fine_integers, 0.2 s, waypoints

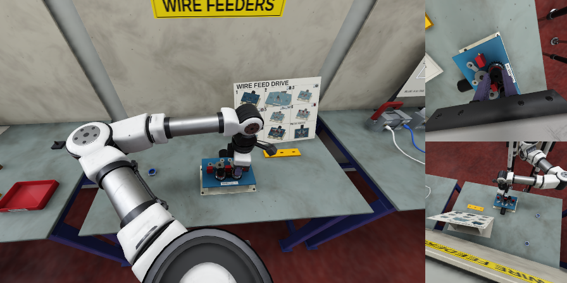R 569 -118 114, 0 0 -100, -99 16 0, 26. Base. Head -4 47. Camera 250 -5 599, 68 -5 -73, -7 -100 0
56855,-11810,11363,-20299,23924,-7,2623,0,0,0,-678,8145

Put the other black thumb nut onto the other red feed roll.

56769,-11903,11267,-13093,28594,68,0,-21,5,-3,-674,8145
